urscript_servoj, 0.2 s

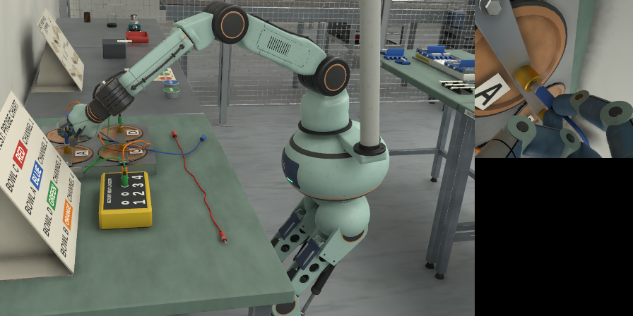R joints -15 50 67 -69 52 107, 716 12 98, 50 -61 -62, 42 -45 79, 14, tips 0 28 100, 7 4 143, -8 4 143. Torso joints 266. Base. Camera 641 1574 689, -24 -89 -39, -97 24 5
servoj([-0.2619, 0.8784, 1.1757, -1.2013, 0.9132, 1.8747])
rq_move(229)
set_thumb([0.000, 0.028, 0.100])
set_index([0.007, 0.004, 0.143])
set_middle([-0.008, 0.004, 0.143])
set_torso([0.266])
set_base([0.000, 0.000, 0.0000])

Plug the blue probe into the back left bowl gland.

servoj([-0.2546, 0.8778, 1.1700, -1.1894, 0.9093, 1.8585])
rq_move(227)
set_thumb([0.000, 0.028, 0.101])
set_index([-0.009, -0.003, 0.133])
set_middle([0.009, -0.002, 0.133])
set_base([0.000, 0.000, -0.0001])
